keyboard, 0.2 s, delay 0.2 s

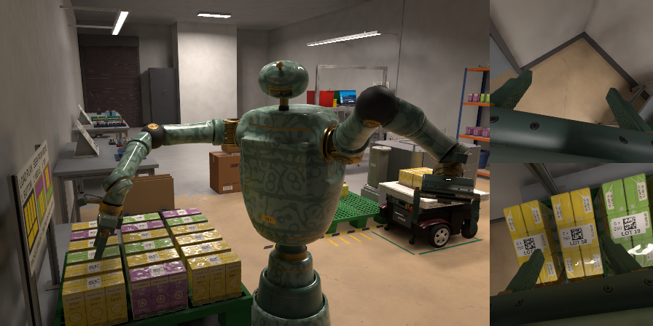R -454 505 1041, -31 94 -14, -39 1 92, 85. L 469 323 808, -35 66 -67, -88 0 47, 110. Base. Camera 838, 0 22 98, 100 0 0

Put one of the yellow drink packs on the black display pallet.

R> a6 f8 w1
